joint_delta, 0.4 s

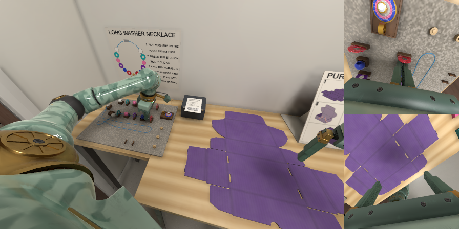R joints 116 39 -94 105 -113 113 -151, 468 -162 175, 0 0 -100, 0 -100 0, 110. L joints 47 66 -37 107 120 -139 17, 428 435 24, -8 17 -98, -90 -43 0, 4. Torso joints 298. Base. Head 38 42. Camera 148 52 452, 58 46 -67, 62 -79 0

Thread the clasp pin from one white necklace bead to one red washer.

R499500500500500499500500 L425513596504482577420496 B500500500
